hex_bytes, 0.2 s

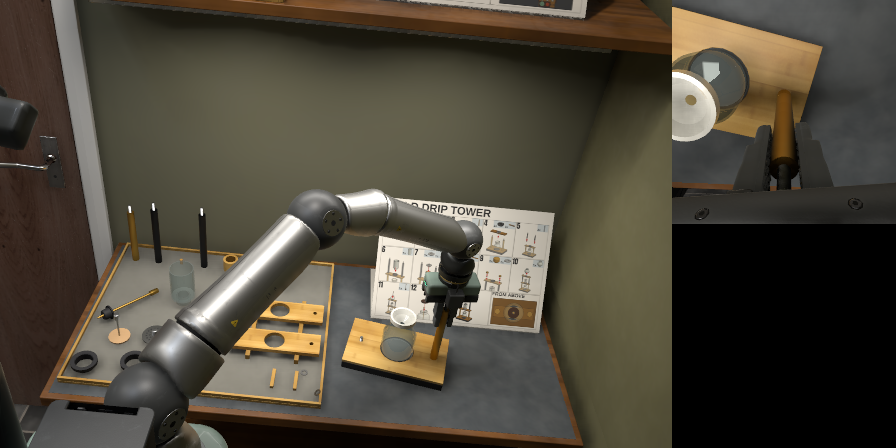R 317 984 1028, 0 100 0, 100 0 9, 18. Base. Camera 1910, 5 59 81, 100 -8 0

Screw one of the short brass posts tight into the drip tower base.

7FA8008007FE7FDCAFE27800800800
